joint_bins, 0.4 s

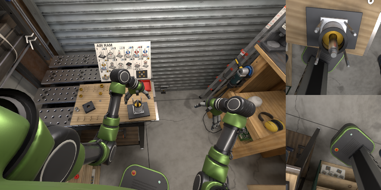R joints 8 5 120 31 -97 139, 500 -224 181, 0 0 -100, -71 -70 0, 126, tips 0 -75 146, 12 74 147, -12 74 147. L joints 3 6 117 38 -101 129, 501 178 176, 1 -1 -100, 46 -89 2, 126, tips 0 74 146, 12 -73 147, -12 -73 147. Torso joints 816. Base. Camera 102 20 859, 53 16 -83, 29 -96 0

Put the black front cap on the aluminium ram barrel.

128 128 128 128 128 128 255 128 128 128 128 128 128 128 128 128 142 129 134 133 117 126 217 128 118 128 128 138 128 128 138 128 128 128 128 128
